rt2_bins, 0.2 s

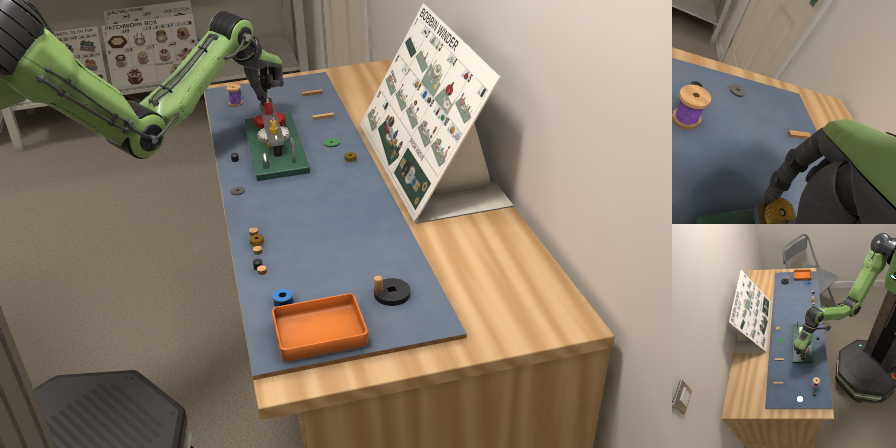R 642 -68 76, 1 -2 -100, 96 28 0, 1, tips 5 35 125, 27 59 125, 6 44 69, -10 41 61. Base. Camera -373 -1304 780, 58 60 -55, 68 -73 -6

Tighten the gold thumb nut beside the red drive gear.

0 128 128 128 128 128 128 255 130 128 127 127 128 128 128 128 128 128 128 128 128 128 128
